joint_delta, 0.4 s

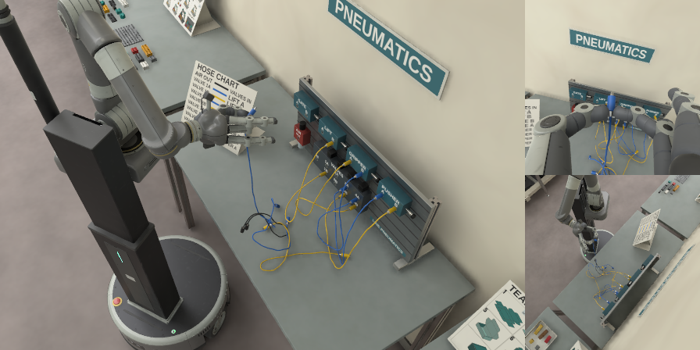R joints 95 -3 -19 129 -72 -94 164, 144 -452 598, 86 -45 -24, -43 -89 15, 6, tips 0 -17 159, 30 100 174, 0 11 161, -30 100 174. Torso joints 953. Base. Camera -719 -960 1515, 57 31 -76, 46 -89 -2

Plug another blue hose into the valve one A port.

R465426478487625474581494t500521485i500497501m500469476r500496501 B500500500
